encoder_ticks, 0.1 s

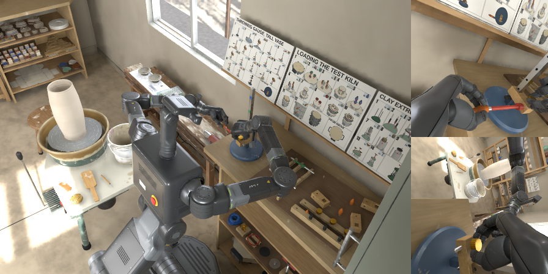R joints 94 21 -78 90 108 -62 -69, 488 73 112, 38 25 -89, -57 82 -1, 18, tips 15 31 124, 23 65 125, 7 63 126, -9 41 62, -21 39 56. L joints 68 76 -70 106 129 -28 17, 500 227 85, -5 -86 -51, -100 5 0, 8, tips 14 -35 125, 23 -57 125, 6 -60 125, -10 -43 56, -22 -42 51. Torso joints 219. Base. Camera -438 -893 1315, 44 60 -67, 81 -59 0
3121,2290,1164,3071,3272,1345,1263,18,15,31,124,23,65,125,7,63,126,-9,41,62,-21,39,56,2827,2913,1250,3255,3517,1724,2242,8,14,-35,125,23,-57,125,6,-60,125,-10,-43,56,-22,-42,51,219,0,0,2048

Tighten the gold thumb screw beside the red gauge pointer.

3173,2317,1092,3186,3071,1458,1646,3,16,41,122,23,59,124,6,55,123,-10,41,59,-21,39,54,2827,2912,1250,3254,3517,1724,2242,0,13,-44,122,23,-54,125,6,-54,123,-10,-44,56,-22,-42,51,219,0,0,2048
